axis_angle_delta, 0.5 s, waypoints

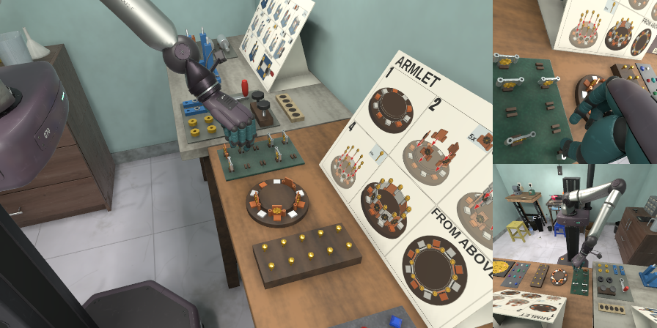R 465 128 64, -1 0 -100, 74 -67 0, 10, tips 14 29 124, 15 64 125, 6 43 74, -9 40 66, -22 39 60. Base. Camera 357 -486 525, 15 75 -64, 97 -24 -7

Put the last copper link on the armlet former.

position: -3.1 5.1 -1.1; rotation: 0.02 -0.01 1.00 42.3; gripper: 1.0; thumb: 0.0 0.0 0.0; index: 0.0 0.0 0.0; middle: 0.0 0.0 0.0; ring: 0.0 0.0 0.0; little: 0.0 0.0 0.0
base: 0.0 0.1 0.0
